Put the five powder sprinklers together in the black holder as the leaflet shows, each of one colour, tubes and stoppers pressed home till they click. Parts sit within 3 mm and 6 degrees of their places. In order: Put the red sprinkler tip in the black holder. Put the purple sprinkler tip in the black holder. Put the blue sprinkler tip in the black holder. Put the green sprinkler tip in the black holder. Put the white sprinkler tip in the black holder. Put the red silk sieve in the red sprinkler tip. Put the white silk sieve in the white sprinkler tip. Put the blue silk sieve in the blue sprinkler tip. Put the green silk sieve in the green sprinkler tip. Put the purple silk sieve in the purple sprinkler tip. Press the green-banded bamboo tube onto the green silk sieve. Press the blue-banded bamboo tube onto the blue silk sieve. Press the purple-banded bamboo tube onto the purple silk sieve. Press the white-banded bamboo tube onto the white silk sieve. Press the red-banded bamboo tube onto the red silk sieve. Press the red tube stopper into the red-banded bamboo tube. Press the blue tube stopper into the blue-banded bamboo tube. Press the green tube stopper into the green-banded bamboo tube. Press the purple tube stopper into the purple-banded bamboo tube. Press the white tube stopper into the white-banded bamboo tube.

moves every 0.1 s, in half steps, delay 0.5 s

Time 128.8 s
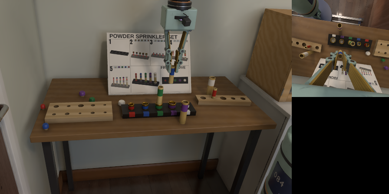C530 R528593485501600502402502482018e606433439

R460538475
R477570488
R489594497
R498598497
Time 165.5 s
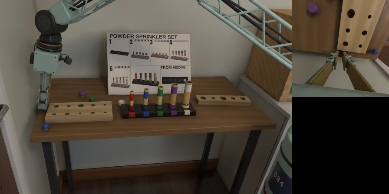C530 R402633466478597496517500402017e524500442

R576480500500536496500
R576480500500536496500
R574482501500536496500
R574482501500538496500
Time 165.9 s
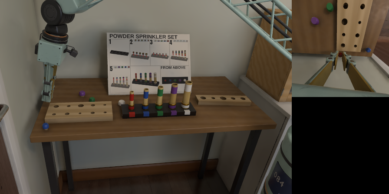C530 R410625467476597499502499400017e533487440

R574482501499538494500
R574480501500536493500
R574482501501538495500
R574482501500538496500
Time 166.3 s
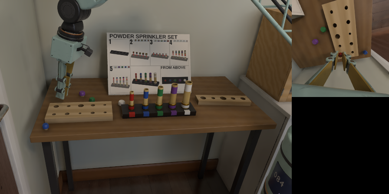C530 R426621467476597505476499403017e543473437

R574482501500538496500
R574482501500536496500
R574482501500536496500
R575482502500538496500
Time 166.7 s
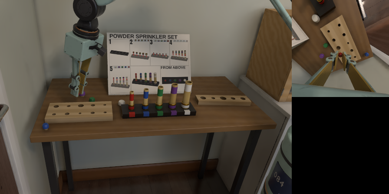C530 R442617467479597511451499413017e552464434

R575482502500538496500
R574482501500538496500
R574484501500538496500
R574482501499538494500
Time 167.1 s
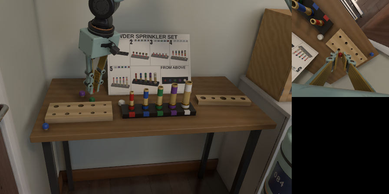C530 R459613467483597516427498432017e562455432

R573480502500536496500
R570482501500534496500
R563488501500530496500
R544500500500522496500
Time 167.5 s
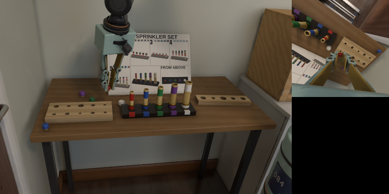C530 R475609467488597519411498454017e571448430

R522512501500512496500
R508516502500506496500
R503512501
R500504500
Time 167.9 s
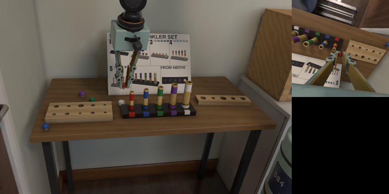C530 R490606468493597521403498477017e579443428

hold
hold
hold
R500502500
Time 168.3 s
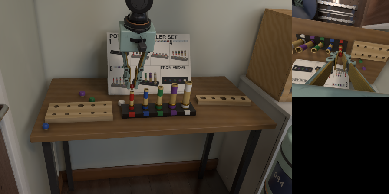C530 R493608468496598521401500483017e578443428

R500506500
R500508500
R500508500
R500508500
R500510500
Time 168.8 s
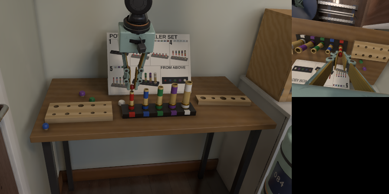C530 R493608468496598521401500483017e578444428

R500510500
R500508500
R500508500
R500508500
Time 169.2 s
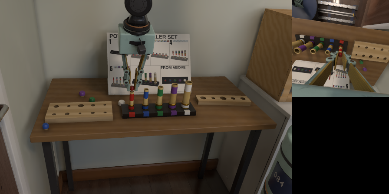C530 R493610468496598521401500483017e577444429

R499506498
hold
hold
R500500500500500500500
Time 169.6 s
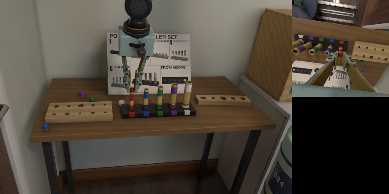C530 R493612468496598521401500483017e576445429

hold
hold
hold
R500500500500500500514
